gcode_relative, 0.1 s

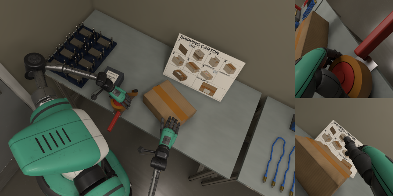R 492 -94 977, 51 34 -79, 65 45 62, 0, tips 55 104 75, 21 110 122, 4 111 125, -13 109 121, -32 103 103. L 387 220 863, 11 5 -99, -39 92 0, 96, tips 15 19 120, 21 -108 123, 4 -102 125, -13 -100 121, -28 -99 105. Base. Camera 133 -267 2122, 30 30 -91, 82 -57 8

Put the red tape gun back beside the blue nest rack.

T1 G91 G1 X0.0 Y0.0 Z0.0 A0.0 B0.0 C0.0 S0.1
T2 G91 G1 X0.0 Y0.0 Z0.0 A0.0 B0.0 C0.0 S92.6
T2 M100 (thumb) 0.1 -10.7 2.4
T2 M100 (index) 0.1 5.9 1.7
T2 M100 (middle) -0.1 -3.4 0.4
T2 M100 (ring) -0.1 -4.1 -0.1
T2 M100 (little) 0.1 -2.3 -1.0
